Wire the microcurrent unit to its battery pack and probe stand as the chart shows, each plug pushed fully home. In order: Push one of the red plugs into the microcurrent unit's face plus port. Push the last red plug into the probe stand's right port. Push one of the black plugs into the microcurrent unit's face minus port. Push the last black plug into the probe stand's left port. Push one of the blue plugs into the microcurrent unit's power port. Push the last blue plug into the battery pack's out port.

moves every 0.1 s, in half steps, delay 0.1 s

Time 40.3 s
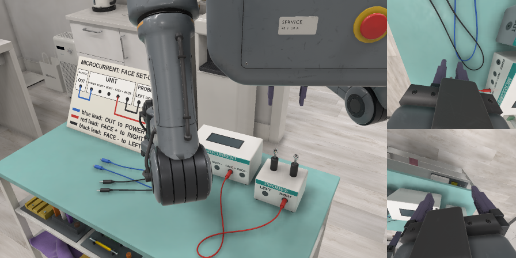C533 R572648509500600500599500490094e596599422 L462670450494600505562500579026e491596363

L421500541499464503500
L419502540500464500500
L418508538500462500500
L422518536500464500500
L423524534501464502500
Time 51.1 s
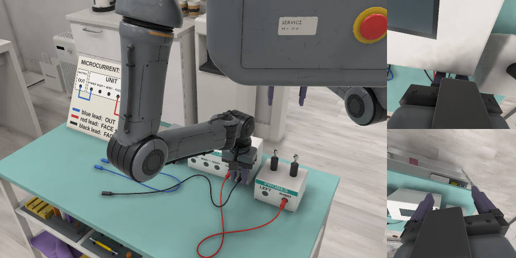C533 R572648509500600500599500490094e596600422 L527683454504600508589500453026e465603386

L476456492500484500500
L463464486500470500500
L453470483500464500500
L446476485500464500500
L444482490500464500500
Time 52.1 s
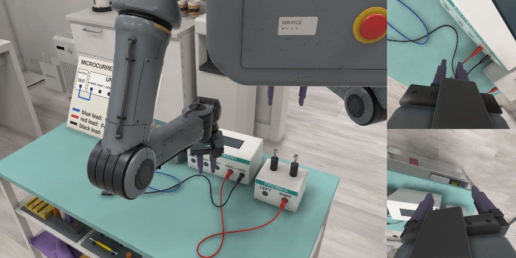C533 R572648509500600500600500490094e596600422 L497670451499600508599500514026e465596364

L422500515501464502500
L424500514501464502500
L422498515501464502500
L424498514501464502500
L424500514500464500500
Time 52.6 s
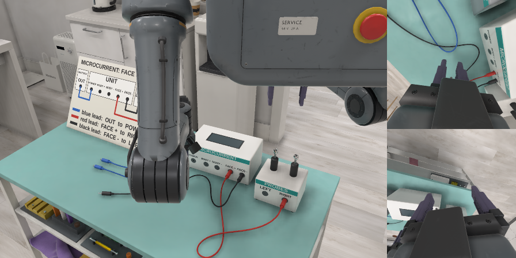C533 R572648509500600500599500490094e596600422 L476670455496600507588500547026e482596362

L424502512500464500500
L427502511501464502500
L425500510501466502500
L425498510500464500500
L429500508500464500500
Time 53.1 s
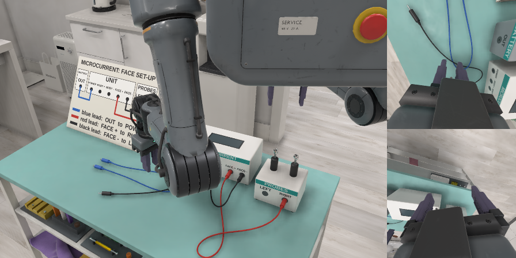C533 R572648509500600500600500490094e596600422 L455670457494600506567500575026e494600372

L429502508499464503500
L429502508499464503500
L430506506501464502500
L436512499500464500500
L444518490500464500500
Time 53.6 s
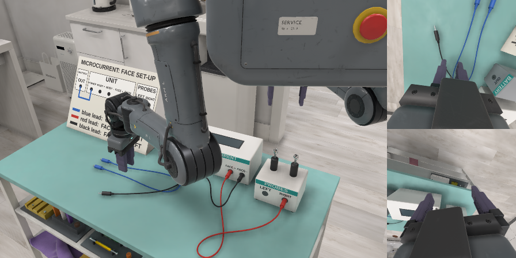C533 R572648509500600500600500490094e596600422 L436672459493600503537500593026e492604385

L449522488501464502500
L454528489501466502500
L454530491500468500500
L462524494498472501500
L470518498498480501500
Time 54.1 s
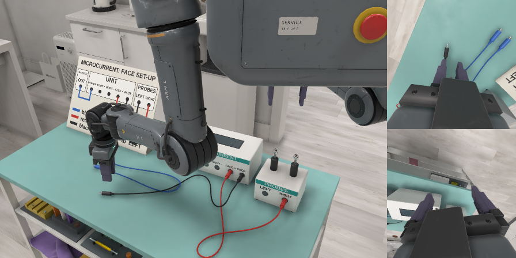C533 R572648509500600500599500490094e596600422 L423679456492600500505500600026e490606394

L483510500500490500500
hold
hold
hold
hold
L507518489500510500500
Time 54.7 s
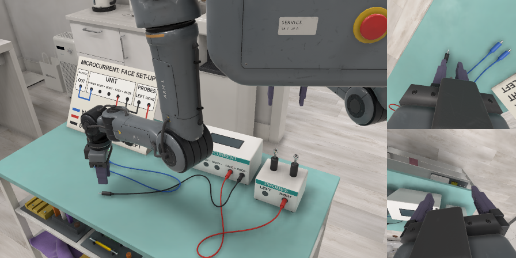C533 R572648509500600500599500490094e596600422 L421680456492600500501500600026e489606396

L514536480500518500500
L517546481500516500500
L509544488501510502500
L503536497501506502500
L499526498
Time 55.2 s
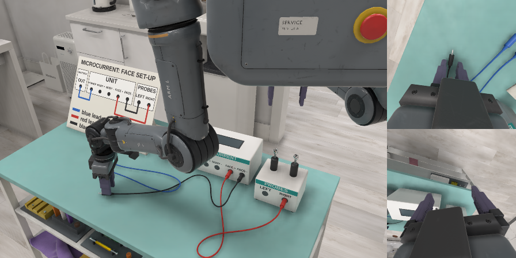C533 R572648509500600500600500490094e596600422 L423691452491600501513501599026e492606395

L500512500
L500502500
hold
hold
L500500500500500500474
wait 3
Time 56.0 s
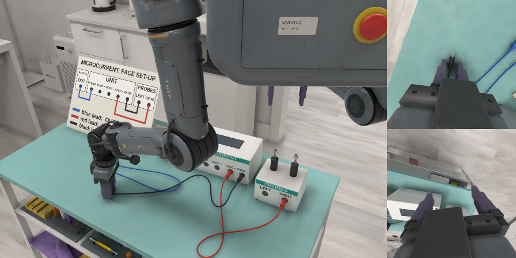C533 R572648509500600500599500490094e596600422 L423693452491600501513500599026e491606396

hold
hold
hold
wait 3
Le492500490
Le479500476
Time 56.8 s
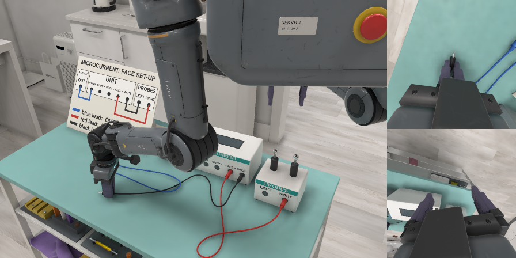C533 R572648509500600500599500490094e596600422 L423693452491600501513500599011e491606395

Le472498470
Le468498471
Le467498473
Le466496476
Le463496479
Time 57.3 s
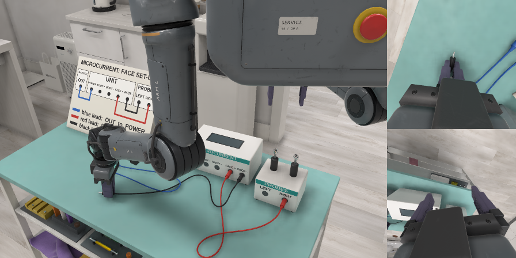C533 R572648509500600500600500490094e596599422 L423693452491600500513501599011e482605387

L500496500e465494480
L502476499e489496487
L510460499501504497500e515498488
L527458492499516498500e527496480
L539460484500530500500e528492467
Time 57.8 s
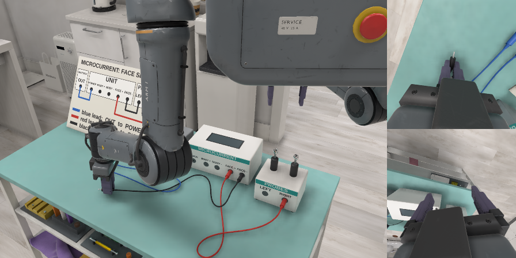C533 R572648509500600500599500490094e596599422 L425687452492600501516500599011e481604381

L547460483500536500500e529490462
L550462484500536500500
L554466485500534500500
L559474481499534498500
L560480479499536498500
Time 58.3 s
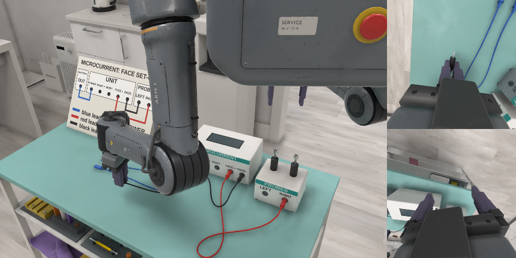C533 R572648509500600500599500490094e596599422 L441676447492600504551500586011e488600370

L560486479500536500500
L558494479500534500500
L558498477500534500500
L562500478500536500500
L563500480499536498500
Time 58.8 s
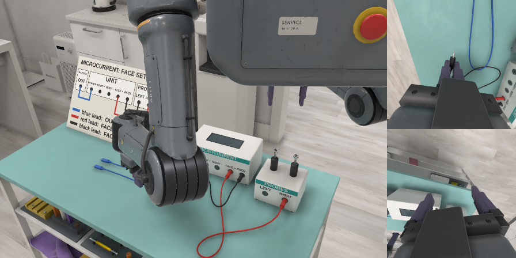C533 R572648509500600500599500490094e596599422 L458674440493600506577501564011e481592355

L563502480499534498500
L563502480502536499500
L561500474500536500500
L561498474499534498500
L567500478499534498500
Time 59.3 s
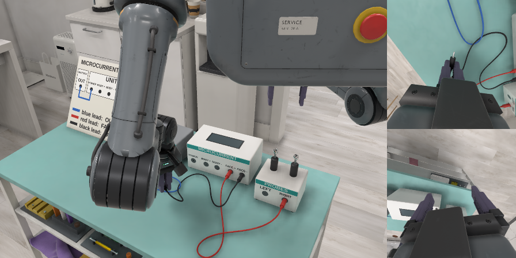C533 R571648509500600500600500490094e596600422 L473674435496600508593501537011e463584348

L569502480500536500500
L566502477500536500500
L564502477501536497500
L567502478499536498500
L567500478500534500500
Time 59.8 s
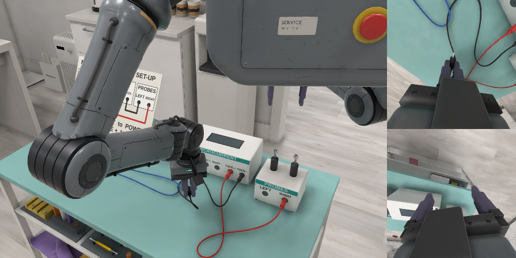C533 R572648509500600500600500490094e596600422 L492674428499600509600500503011e443582358

L564500477500534500500
L563500475500536500500
L565498475499536498500
L563498480499536498500
L559502487498536501500
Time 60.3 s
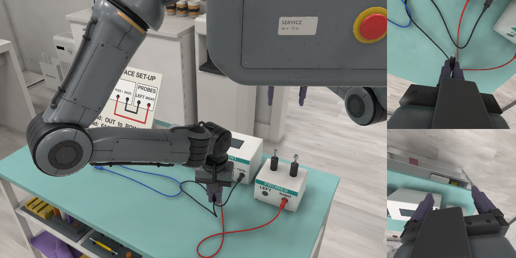C533 R572648509500600500599500490094e596600422 L510674422502600509595500469011e436588377

L554508498498532501500
L551516512499518498500
L544522523499506498500
L531520527
L517516524
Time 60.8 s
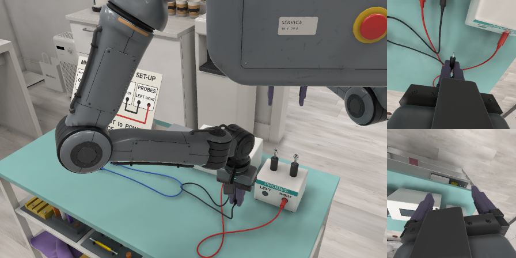C533 R572648509500600500600500490094e596600422 L523678425504600507588500452011e445595383

L507508514
L502504506
hold
hold
L504500499
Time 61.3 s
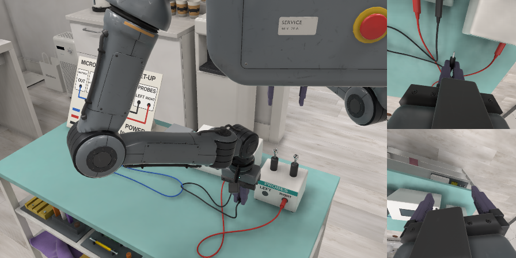C533 R572648509500600500599500490094e596600422 L525680428504600507588500452011e447596383

L520506495500502500500
L538512488
L552516486500502500500
L554518491
L543514508
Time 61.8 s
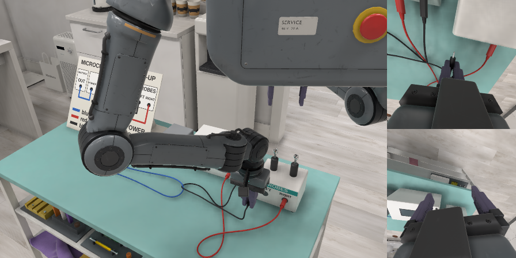C533 R572648509500600500599500490094e596600422 L534683425504600508587500451011e454600389

L530508525
L519502525
L511500519
L506500511
hold
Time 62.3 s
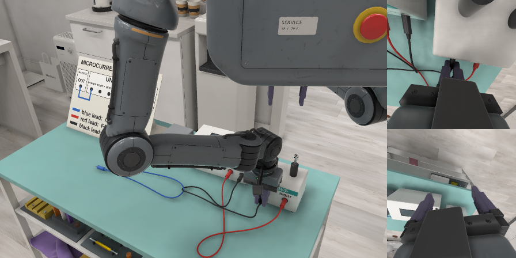C533 R572648509500600500599500490094e596600422 L540684430504600507587500451011e460603390

hold
hold
L503498503
L505498507
L507498513
L509498514
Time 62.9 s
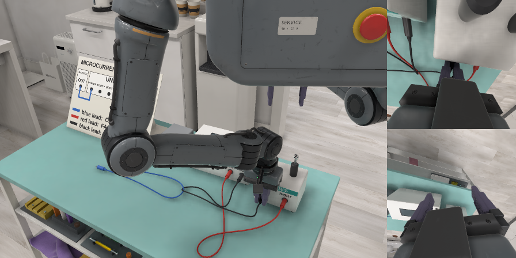C533 R571648509500600500600500490094e596600422 L541684431504600507587500450011e461603390

L507500514
L508500516
L511500519
L512500521
L509500518
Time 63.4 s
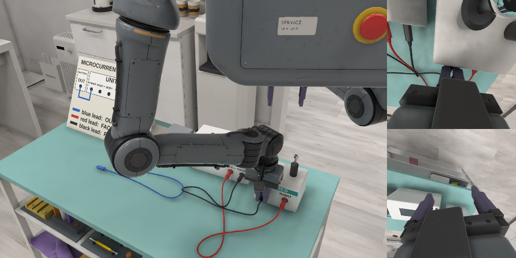C533 R571649508500600500600500490094e596599422 L541684433503600506587500450011e463603391

hold
hold
L502500506
L497502499
L497502497502500499500
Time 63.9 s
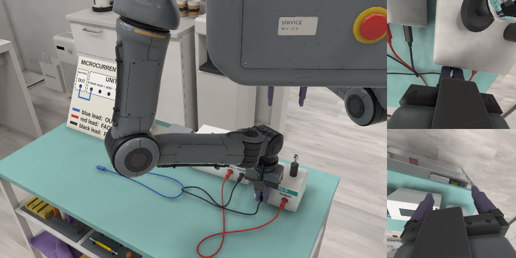C533 R572648509500600500599500490094e596600422 L541684433504600507587500450011e462603391

hold
hold
L497502497500500500515
hold
hold
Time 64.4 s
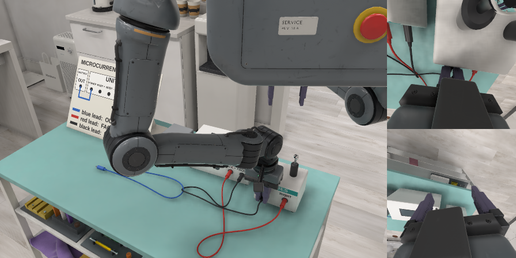C533 R572648509500600500599500490094e596600422 L541685433505600508587500450011e461603391

hold
hold
hold
hold
hold
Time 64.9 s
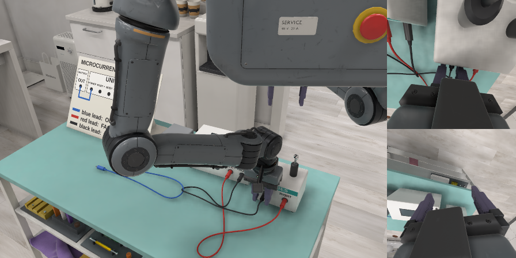C533 R572648509500600500600500490094e596600422 L541685432504600508587500450026e461603391

hold
L497478497
L487456492500498500500
L461452486500486500500
L436458482498476501500
L419464486498470501500
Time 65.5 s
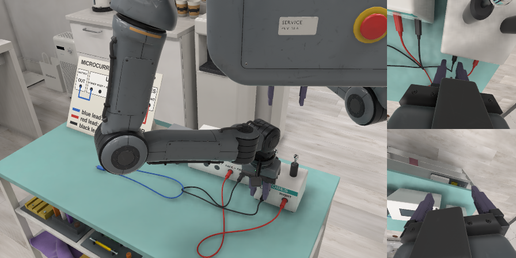C533 R572648509500600500599500490094e596600422 L535676430504600508590500457026e452599389

L413468499501464502500
L410478521501464502500
L410490540500464500500
L413498548500464500500
L414502556501464502500
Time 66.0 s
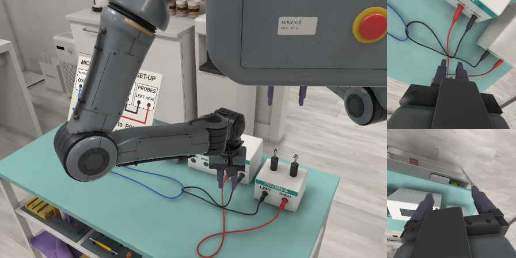C533 R571648509500600500600500490094e596600422 L511670435501600508599500489026e449592368

L413502561503466501500
L413502561502466499500
L412500557500464500500
L413498559501464502500
L411500559501464502500
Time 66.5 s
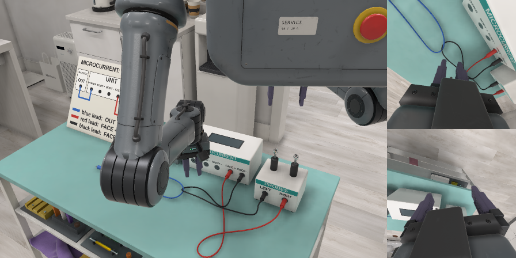C533 R572648509500600500599500490094e596600422 L486670450498600508597500523026e477595360

L413502559500464500500
L416502557500464500500
L416502557501466502500
L415502558501466502500
L415502558500464500500
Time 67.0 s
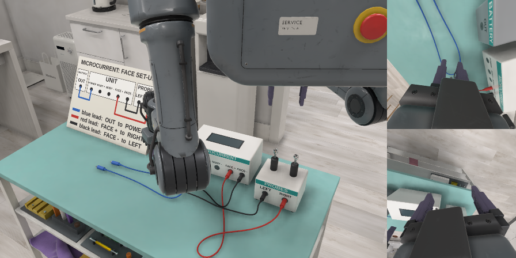C533 R572648509500600500599500490094e596600422 L461670466495600507584500555026e488603378

L415504558500464500500
L412506557501464502500
L413514552501464502500
L419522548500466500500
L431530539500470500500
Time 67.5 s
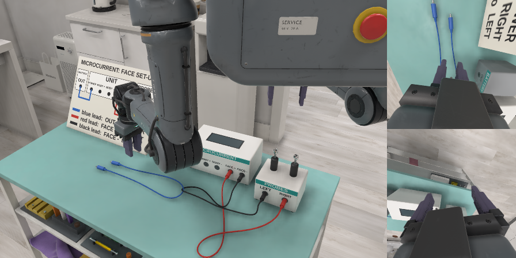C533 R572648509500600500600500490094e596600422 L437673481493600505560500580026e482606401

L441532530501474502500
L452530521501480502500
L465522515500484500500
L482512509
hold
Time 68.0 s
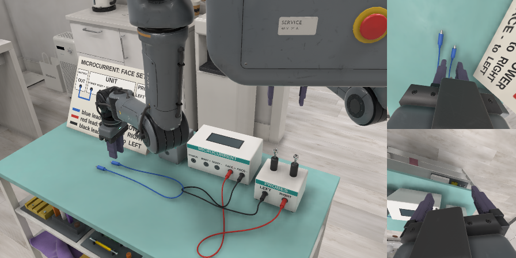C533 R572648509500600500600500490094e596600422 L423681488493600503542500591026e476606413

hold
hold
L499520504501502502500
L498538507500504500500
L498542505500504500500
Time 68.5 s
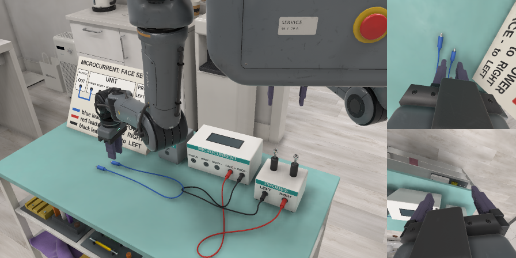C533 R572648509500600500600500490094e596600422 L423684489492600503543500590026e475605415

L498540505
L499534503500502500500
L499522503
L498510501
hold
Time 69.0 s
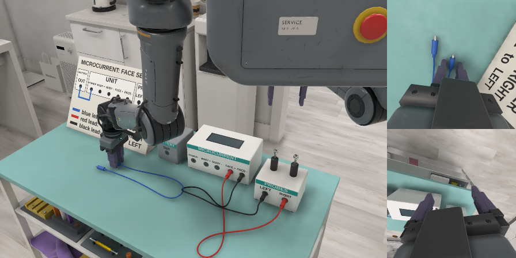C533 R572648509500600500600500490094e596600422 L422693490492600504545500589026e474605418

hold
hold
L500500500500500500474
L499500498
hold
hold
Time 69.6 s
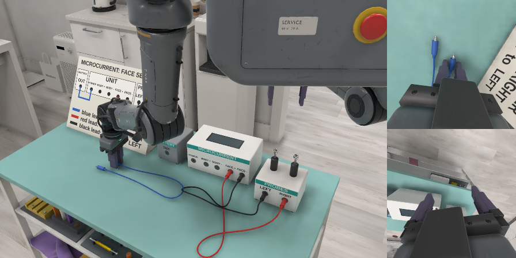C533 R572648509500600500599500490094e596600422 L422693489492600504545500589012e474605418

hold
hold
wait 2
L506478498
L511458494500504500500
L516460490500516500500
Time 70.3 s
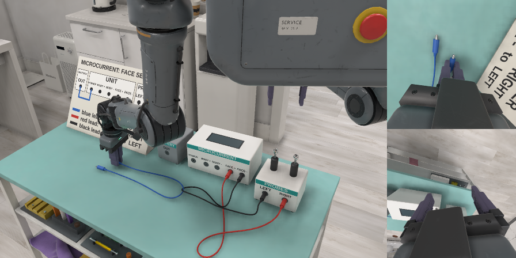C533 R572648509500600500599500490094e596600422 L424688489492600504546500589011e476605415

L521468488500530500500
L528472484500536500500
L531474479500536500500
L531476479500536500500
L531478480497536499500
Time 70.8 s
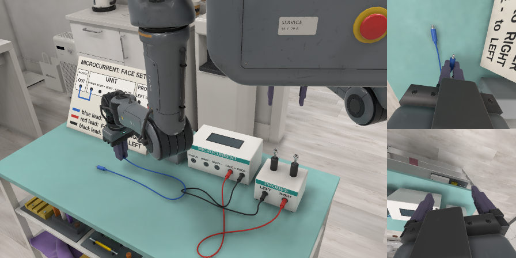C533 R572648509500600500600500490094e596600422 L431680484493600506572500570011e480606404

L533478480499536498500
L535480479500536500500
L534484477500536500500
L534486477500536500500
L535488479500536500500
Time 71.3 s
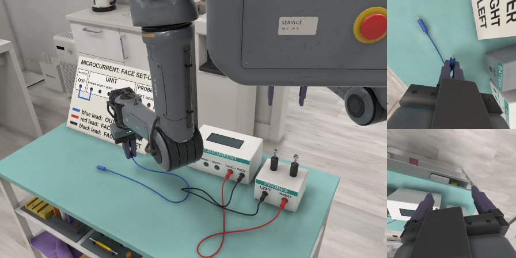C533 R572648509500600500600500490094e596600422 L442674477496600508593501537011e485606395

L537492478499536498500
L537496478500536500500
L538500476500536500500
L537502474500536500500
L538500476500536500500
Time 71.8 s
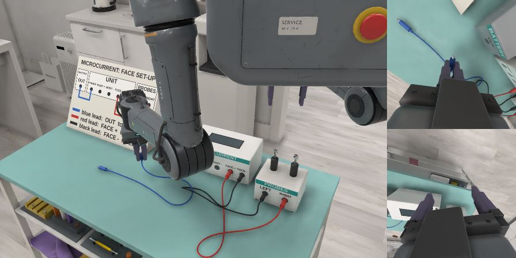C533 R572648509500600500599500490094e596600422 L451673471499600509600501506011e490605386

L540500475499536498500
L538500476499536498500
L537500478500536500500
L537502478500536500500
L535504485500536500500
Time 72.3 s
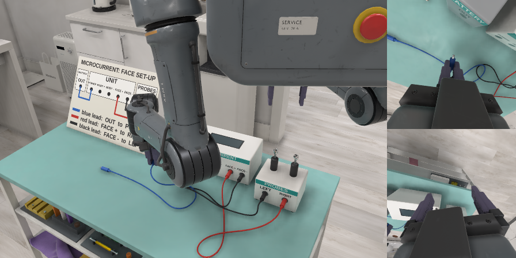C533 R572648509500600500599500490094e596600422 L462673465502600508596501470011e492602379

L535508496500534500500
L538516510499524498500
L539524520499512498500
L531522527
L515516524
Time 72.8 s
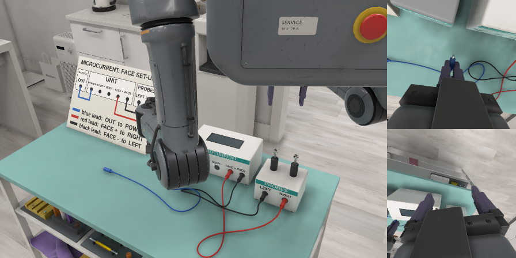C533 R572648509500600500599500490094e596600422 L472679469504600507588500453011e486603379

L505508515
L505502507
hold
hold
hold
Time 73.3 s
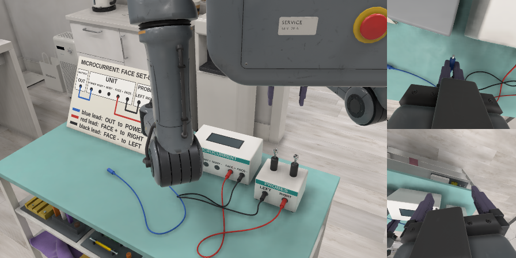C533 R572648509500600500599500490094e596600422 L473679470504600508588500453011e485604381

L520508495e480498492
L540516492e470496487
L550520491e473496489
L556518495e479498495
L546514511e487504511
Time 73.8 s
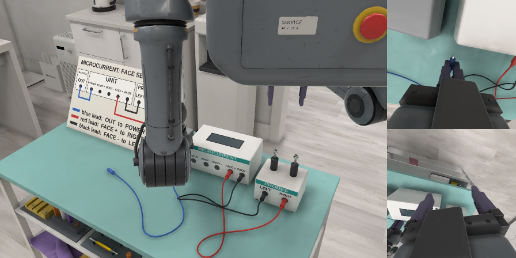C533 R572648509500600500600500490094e596599422 L483683469504600508588500453011e478603379

L529508528e495508527
L517502530e501506527
L512500521e502504518
L507500508e501502510
Le501502504
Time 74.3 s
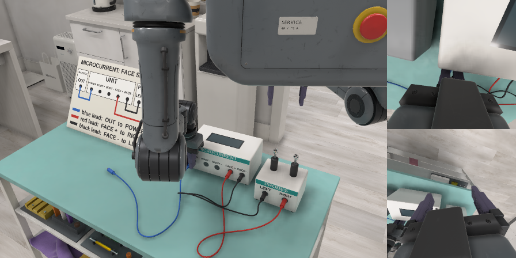C533 R571648509500600500600500490094e596599422 L488684474504600507588500453011e478604384

L503500503
hold
hold
L505500507
L508500512
L509500514
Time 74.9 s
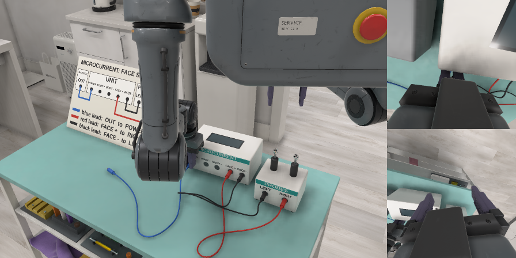C533 R571648509500600500600500490094e596600422 L488684474503600507588500453011e478605385

L510500516
L511500519
L512500521
hold
hold
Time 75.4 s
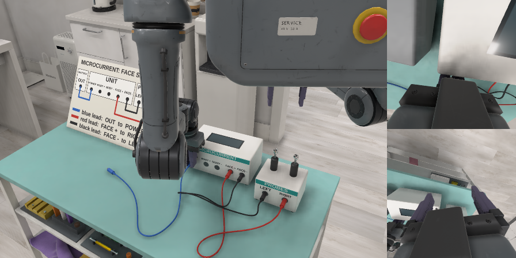C533 R571649508500600500600500490094e596600422 L489684475503600506588500453011e478605387

L509500514
L504502505
L501502496
L500502494
hold
